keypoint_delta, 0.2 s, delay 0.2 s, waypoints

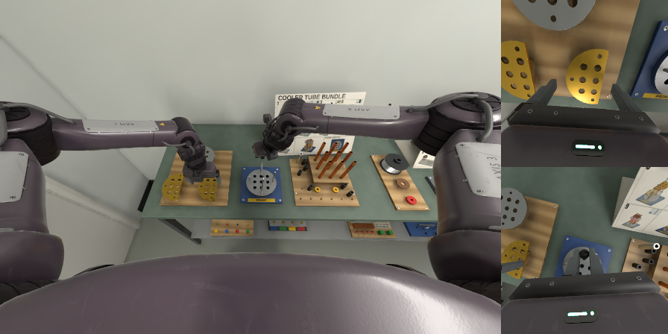R 53 537 424, -15 90 41, 94 0 33, 17. L -191 627 342, 0 100 0, 100 0 -1, 106. Base. Head 0 56. Camera 1563, 0 83 55, 100 0 0

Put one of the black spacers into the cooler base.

R500571499507499504494499499 L500500500501500500501500501 B500500500
